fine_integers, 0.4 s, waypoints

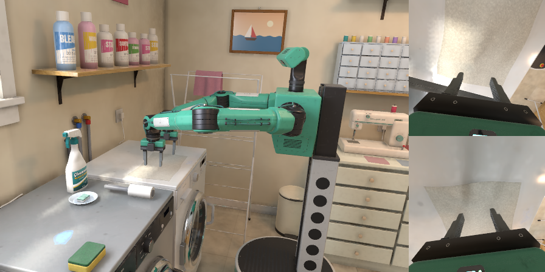R 723 24 35, -2 13 -99, -99 -14 0, 62. L 701 280 62, 0 0 -100, -99 -13 0, 64. Camera 148 1584 603, 22 -94 -27, -97 -24 4
72321,2361,3525,-23039,19989,1583,6212,70136,28026,6224,-23626,20686,-68,6407

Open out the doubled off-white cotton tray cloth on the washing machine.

72431,2497,4871,-22998,19915,1536,6212,69105,25815,6819,-23769,20562,44,6407
